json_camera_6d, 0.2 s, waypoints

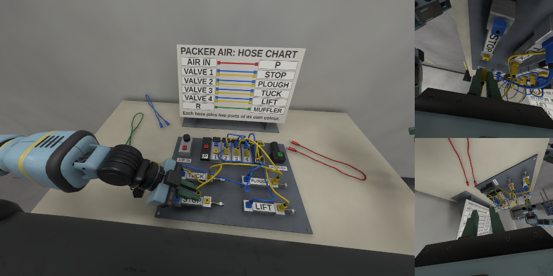R 551 -8 360, -67 19 72, -43 69 -58, 25. L -35 161 404, 75 48 44, 9 -75 66, 12. Base. Head 5 50. Camera 522, 0 -64 -76
{"right": {"position": [0.551, -0.008, 0.360], "rotation": [0.605, 0.699, 0.381, -0.431, 0.690, -0.582], "gripper": 0.025}, "left": {"position": [-0.035, 0.161, 0.404], "rotation": [-0.650, 0.453, 0.610, 0.094, -0.749, 0.656], "gripper": 0.012}, "base": [0.000, 0.000, 0.000], "head": [0.094, 0.870]}

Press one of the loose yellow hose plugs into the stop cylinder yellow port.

{"right": {"position": [0.551, -0.008, 0.360], "rotation": [0.604, 0.699, 0.382, -0.431, 0.690, -0.582], "gripper": 0.025}, "left": {"position": [-0.020, 0.171, 0.414], "rotation": [-0.650, 0.453, 0.610, 0.092, -0.750, 0.655], "gripper": 0.000}, "base": [0.000, 0.000, 0.000], "head": [0.094, 0.870]}
